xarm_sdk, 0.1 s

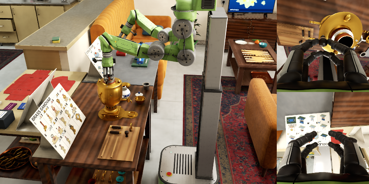R 608 -420 351, 52 -3 -85, 5 100 0, 30, tips 18 -23 147, 18 23 147, -18 23 147, -18 -23 146. L 552 171 314, 0 0 -100, 14 -99 0, 18, tips 19 17 147, 18 -17 146, -18 -6 143, -18 6 143. Base. Camera 107 1730 1111, 14 -86 -49, -99 -15 -2
right.set_servo_cartesian([608.1, -420.3, 351.2, -180.0, 31.4, 177.2])
right.set_gripper_position(200)
right.move_thumb(18.4, -22.9, 146.6)
right.move_index(18.4, 22.7, 146.7)
right.move_middle(-18.4, 23.3, 146.6)
right.move_ring(-18.4, -23.2, 146.5)
left.set_servo_cartesian([551.9, 171.3, 314.1, -179.9, 0.2, 7.8])
left.set_gripper_position(123)
left.move_thumb(18.8, 17.2, 146.7)
left.move_index(18.4, -17.0, 146.4)
left.move_middle(-18.4, -6.1, 142.7)
left.move_ring(-18.4, 6.5, 142.6)
base.move(0.0, 0.0, 0.0)

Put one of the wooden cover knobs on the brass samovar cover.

right.set_servo_cartesian([608.1, -420.4, 351.1, -179.9, 31.4, 177.3])
right.set_gripper_position(199)
right.move_thumb(18.3, -22.2, 146.7)
right.move_index(18.4, 22.9, 146.7)
right.move_middle(-18.4, 23.9, 146.8)
right.move_ring(-18.4, -23.2, 146.4)
left.set_servo_cartesian([551.8, 171.7, 306.7, -179.7, 0.0, 7.8])
left.set_gripper_position(23)
left.move_thumb(18.7, 5.2, 142.3)
left.move_index(18.4, 0.4, 140.0)
left.move_middle(-18.4, -2.3, 140.1)
left.move_ring(-18.4, 2.0, 140.7)
base.move(0.0, 0.2, 0.0)
